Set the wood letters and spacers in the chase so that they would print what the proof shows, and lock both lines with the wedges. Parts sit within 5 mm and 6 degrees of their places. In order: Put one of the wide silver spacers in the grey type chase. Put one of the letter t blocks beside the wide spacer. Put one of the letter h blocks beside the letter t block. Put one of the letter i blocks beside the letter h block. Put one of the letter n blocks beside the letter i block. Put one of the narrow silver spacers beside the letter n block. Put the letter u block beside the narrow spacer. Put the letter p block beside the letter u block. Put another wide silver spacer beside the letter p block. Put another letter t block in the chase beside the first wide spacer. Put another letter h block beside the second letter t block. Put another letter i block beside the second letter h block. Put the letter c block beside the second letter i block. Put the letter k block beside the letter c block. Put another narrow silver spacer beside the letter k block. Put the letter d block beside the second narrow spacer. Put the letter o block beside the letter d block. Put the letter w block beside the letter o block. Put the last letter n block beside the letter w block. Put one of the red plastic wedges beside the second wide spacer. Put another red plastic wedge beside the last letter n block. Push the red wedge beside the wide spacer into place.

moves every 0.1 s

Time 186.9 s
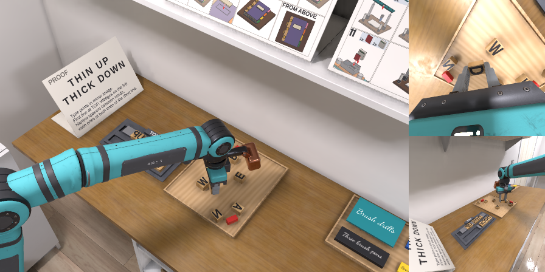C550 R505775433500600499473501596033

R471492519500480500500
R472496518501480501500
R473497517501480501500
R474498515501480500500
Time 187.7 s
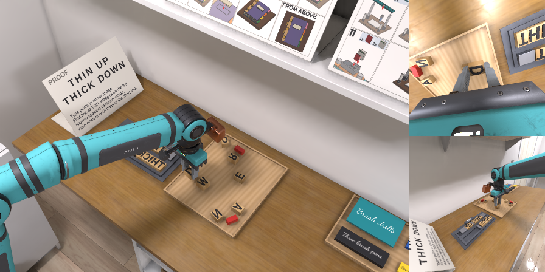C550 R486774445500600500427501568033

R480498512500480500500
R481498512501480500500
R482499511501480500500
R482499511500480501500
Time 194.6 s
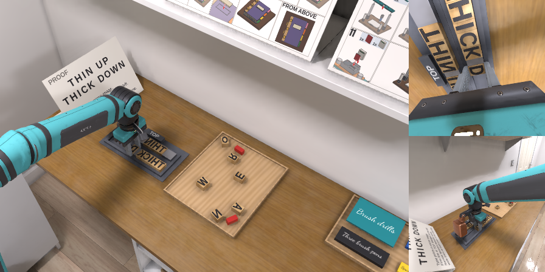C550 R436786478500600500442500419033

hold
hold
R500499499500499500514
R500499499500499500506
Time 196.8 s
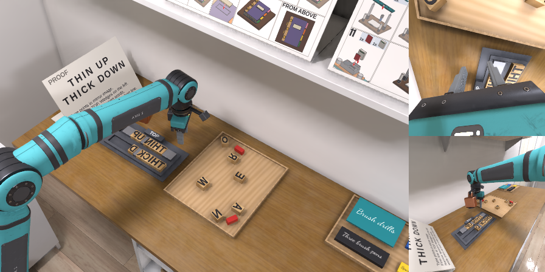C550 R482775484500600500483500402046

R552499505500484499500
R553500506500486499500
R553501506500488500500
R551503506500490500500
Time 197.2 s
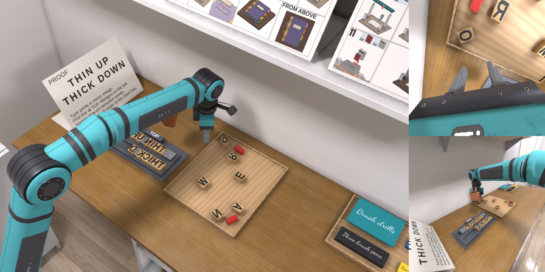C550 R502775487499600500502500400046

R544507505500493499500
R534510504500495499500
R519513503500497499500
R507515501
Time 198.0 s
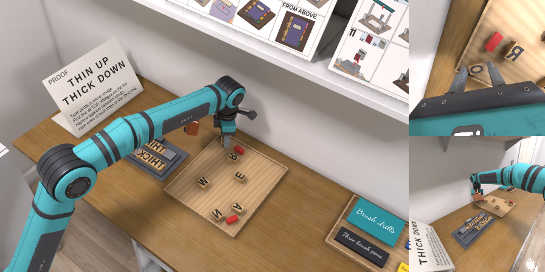C550 R517785489500600500510500401046

R499504499
hold
hold
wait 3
R498498500
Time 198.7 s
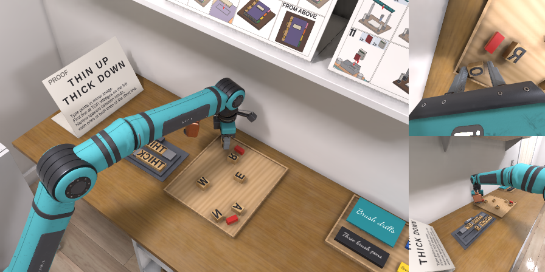C550 R517786489500600500510500401046

R498498501
hold
hold
hold
R498498500500500500495
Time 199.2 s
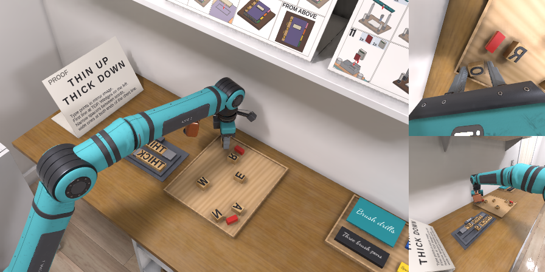C550 R517786489500600500510500401046

hold
R499498499500500500495
hold
R499499499500500500495
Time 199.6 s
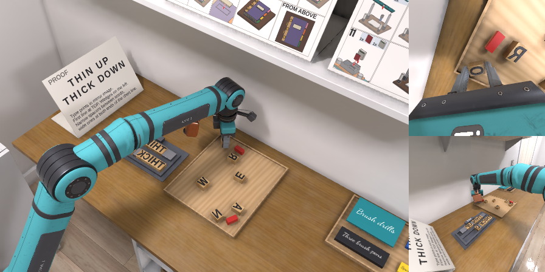C550 R517786489499600500510500401038

hold
R498498500500500499495
hold
hold
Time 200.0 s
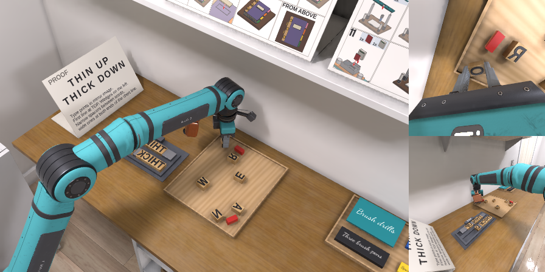C550 R516786489500600500510500401033

hold
R499492500
R498484500
R494476500500501500500
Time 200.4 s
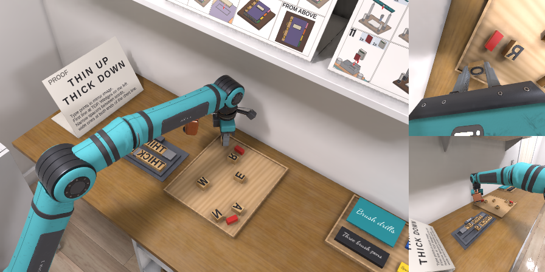C550 R516783489500600500510500401033

R487472499500502500500
R472474498500505500500
R458480497500507500500
R449487496500509500500
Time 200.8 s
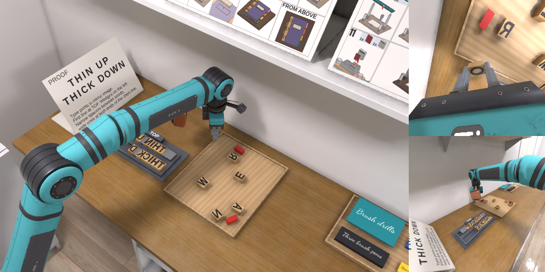C550 R505775488500600500503500400033

R447492494500511500500
R447495495500512501500
R447497495500514501500
R446499496500515501500
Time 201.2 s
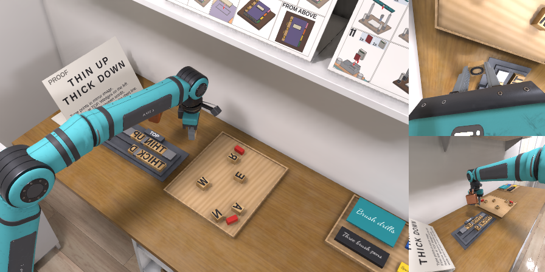C550 R485773486500600500486500401033

R446501496500516500500
R446500497500516500500
R446499497500516500500
R446498497500515501500
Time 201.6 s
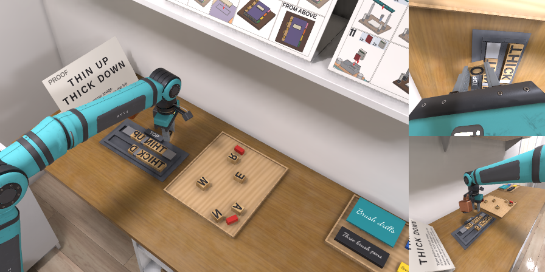C550 R465774485501600500465500406033

R446498496501515501500
R447499496501513501500
R448500497500511500500
R449503496500509500500
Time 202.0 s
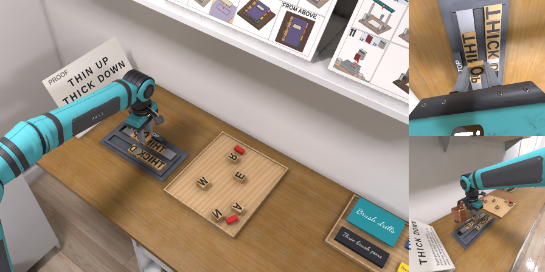C550 R445774483501600500450500413033

R451507495500508500500
R459512495501507501500
R470516496500505501500
R485517498
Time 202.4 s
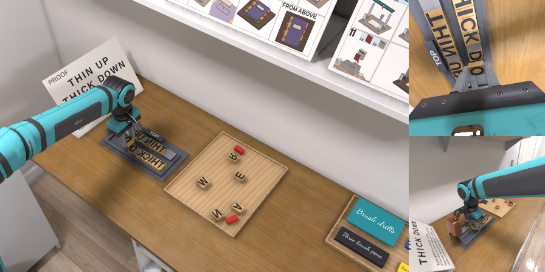C550 R431779481500600500443500418033

R494514500
R499509500
R500505500
hold
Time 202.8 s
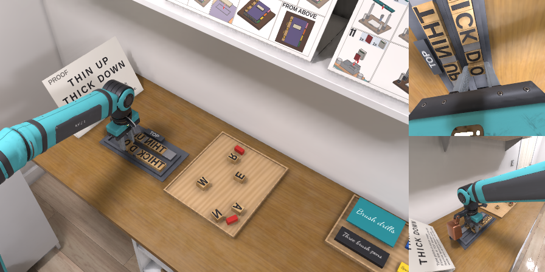C550 R430783482500600500443500418033

hold
R500499499
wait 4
R500499499
hold
hold
R500499499
hold
hold
R500499499
R500500499
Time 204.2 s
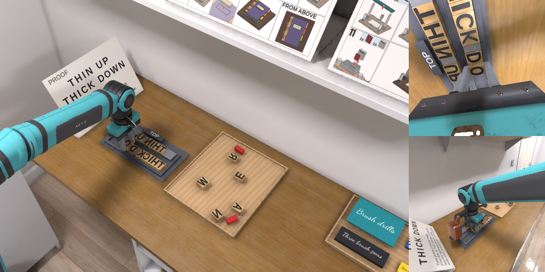C550 R431784482500600500443500418033

R500501499
R500503499
R499503499
R499503499
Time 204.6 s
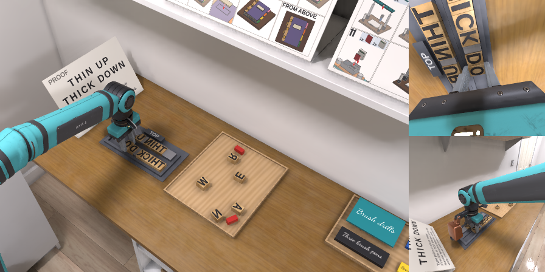C550 R431785482500600500443500418033

R500503499
hold
R501500498
hold
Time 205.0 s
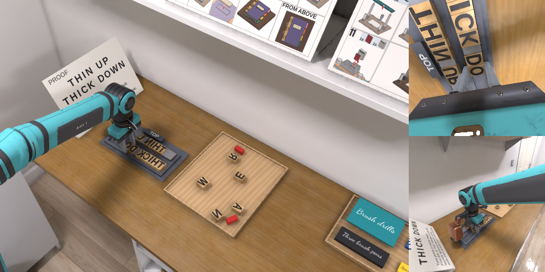C550 R431786481500600500443500418033

hold
R500499499
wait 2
R500499499500500500515
R500499499500500500506
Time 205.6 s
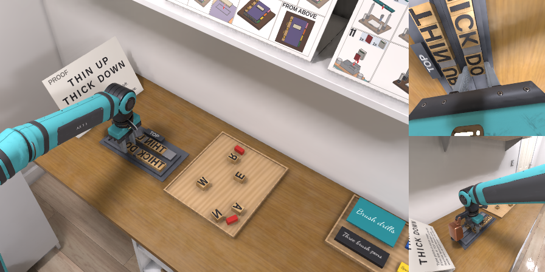C550 R431786481500600500443500418040

hold
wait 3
R499493499
R500486498501501500505
R504478496501503500500
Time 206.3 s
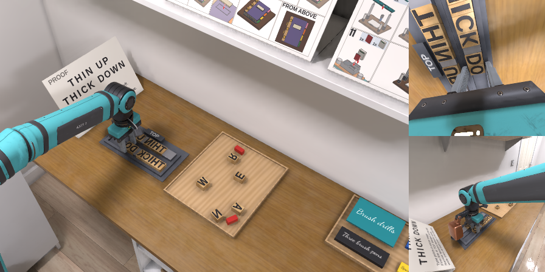C550 R431784481500600500443500418039

R510475493500506500500
R520478489500511500500
R528484484500516500507
R532490481500519500500
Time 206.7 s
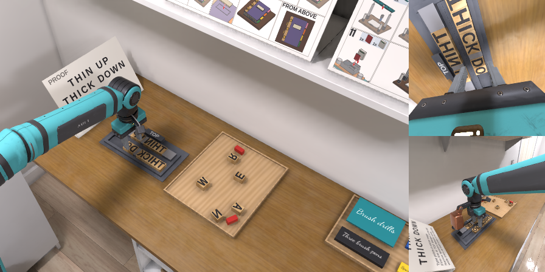C550 R438776478500600501432500426046

R531494480499520499500
R528497481499520499500
R526498483500520499500
R524498485500520500500
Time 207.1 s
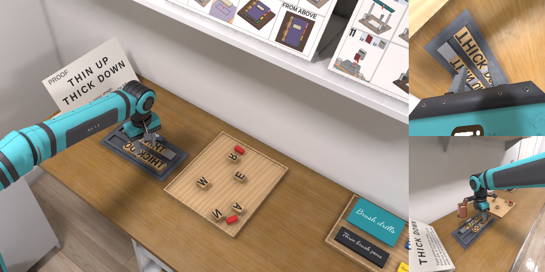C550 R450775471500600500415500447046

R522498487500520500500
R520498487500520500500
R519498487500520499500
R519499487500519499500
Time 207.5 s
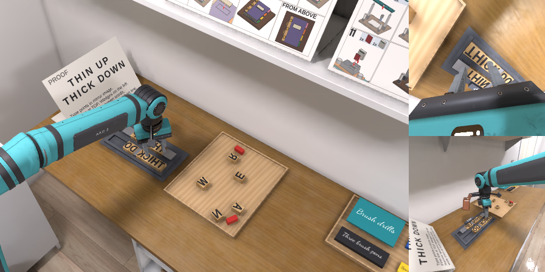C550 R458775466499600500404499472046

R519499487500519499500
R519499487500520500500
R518499488500520500500
R518499489500519500500
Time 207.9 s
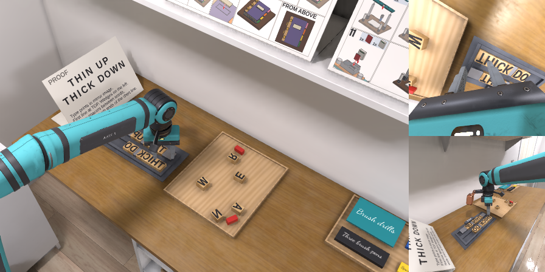C550 R466775462499600500400499498046

R519499489500519499500
R520498487500520499500
R521498486499520499500
R521499485499519500500
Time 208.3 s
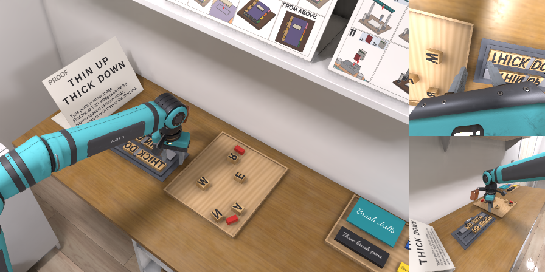C550 R474775457500600500403500524046

R522500484500519500500
R524500483500520500500
R527499482500520499500
R531500480500519499500
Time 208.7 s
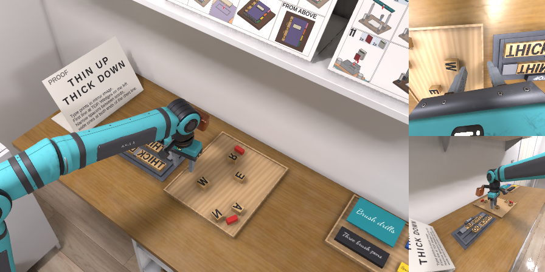C550 R483775451499600500412499548046

R534503478500519499500
R533507480500517500500
R527511484499513500500
R516513490499507499500
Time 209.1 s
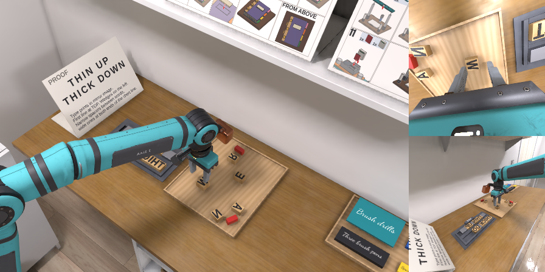C550 R496778444499600500426499567046

R505515495
R500514499
R499513500500500500500
R499510500
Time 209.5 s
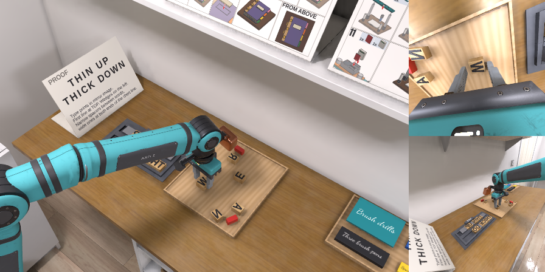C550 R498784443500600500427500568046

R499508500
hold
hold
hold
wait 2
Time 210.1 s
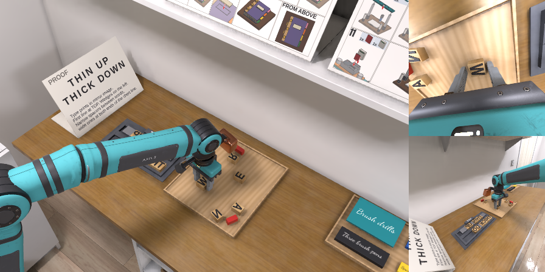C550 R498786443500600500427500568046

hold
R498498500
hold
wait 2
R499499500500500500495
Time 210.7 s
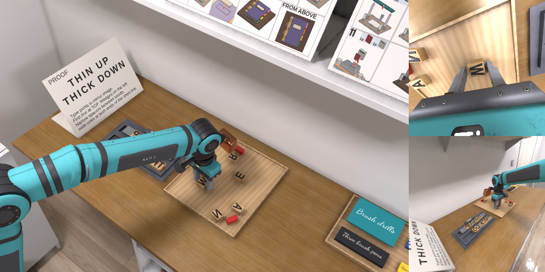C550 R498786443500600500427500568046

hold
hold
R499498500500500499495
hold
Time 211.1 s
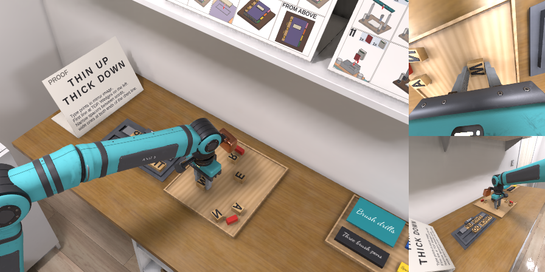C550 R498786444500600500427500568036

R499498499500500500495
hold
R499499500500500500495
hold
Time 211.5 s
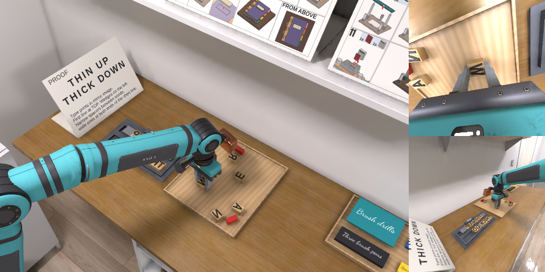C550 R498786443500600500427500568033

hold
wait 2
R498492499
R497485500
R493476502500502500500
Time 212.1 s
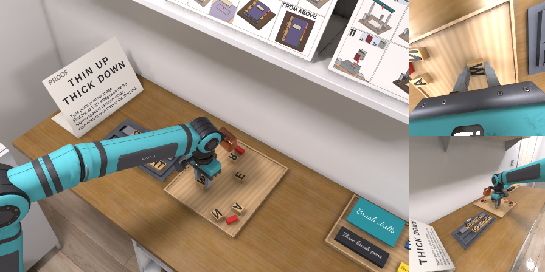C550 R498784443500600500427500568033

R487473506500505500500
R475475514500511500500
R464481521500516500500
R458488525500519500500
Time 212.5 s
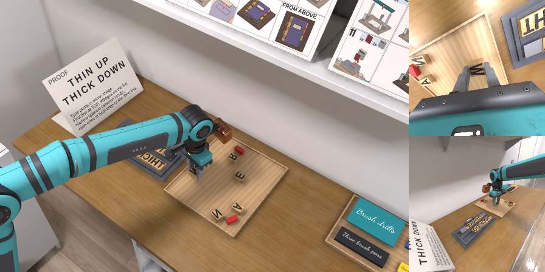C550 R490775448500600499436500577033

R458492525501520500500
R462495523501520500500
R465496520500520500500
R468498519500520500500
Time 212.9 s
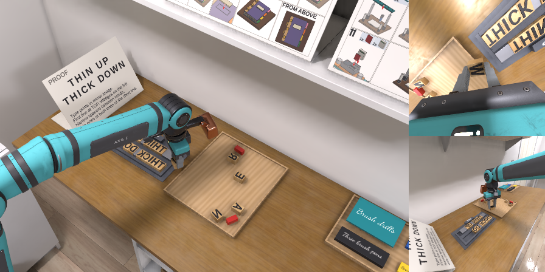C550 R475773457500600500459500591033

R470500518500520500500
R472500517500520500500
R472499516500520501500
R472498516501520501500
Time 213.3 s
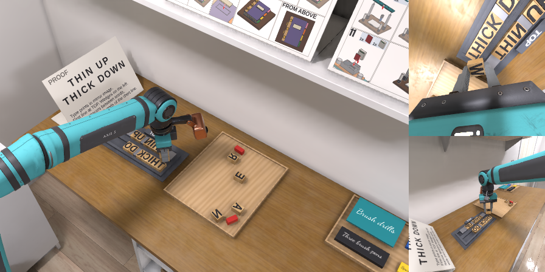C550 R464774463500600499485501599033

R473498515501521500500
R472498516500521500500
R471498517500520500500
R470498518500520500500
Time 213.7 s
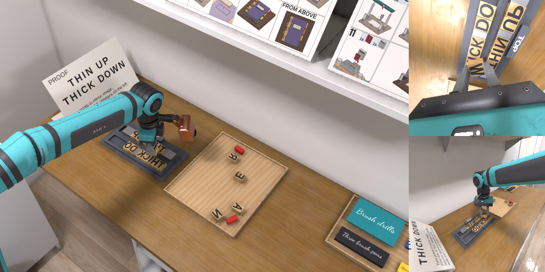C550 R454773469500600500513500599033

R468498519500520500500
R464499521500520500500
R460500523500520501500
R458503524501519501500
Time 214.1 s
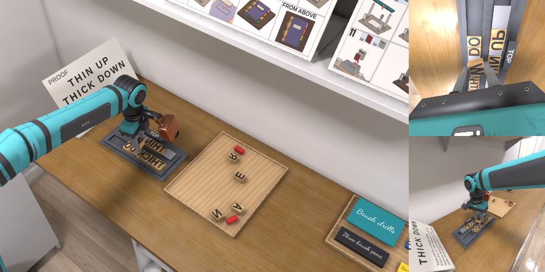C550 R440773477500600499539500592033

R458507525501517500500
R463513521500513500500
R471517516500510501500
R484517508
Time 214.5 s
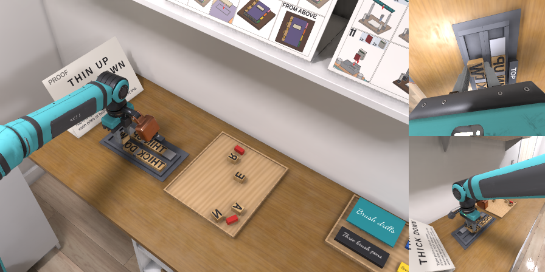C550 R426778485500600499556500583033

R493514503
R499509499
R500505499
hold
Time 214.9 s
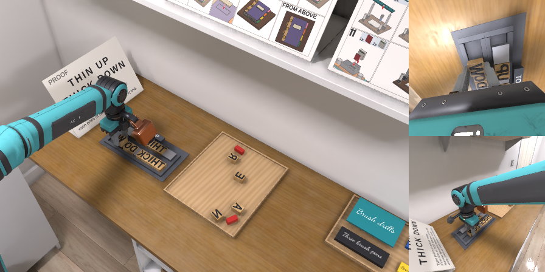C550 R425783486499600500557500582033

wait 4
R500499499
hold
hold
R501500498500501499500
R502501497
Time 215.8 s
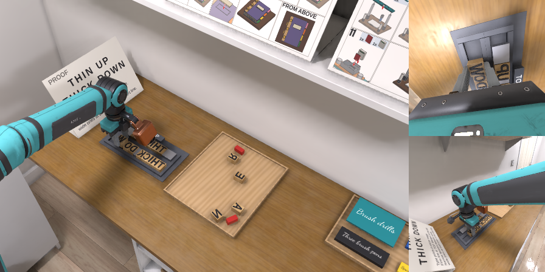C550 R425783486500600500558500582033

R502502498500501500500
R501503498
R500504499
R500505499
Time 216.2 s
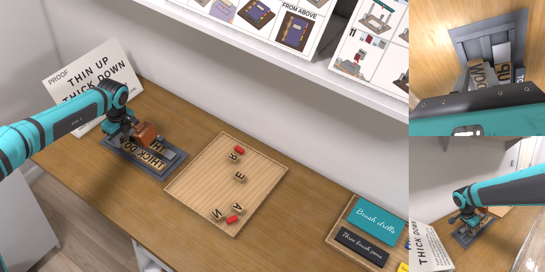C550 R426785486500600500558500581033

R500504499
R501502498
R501501498
R501500498
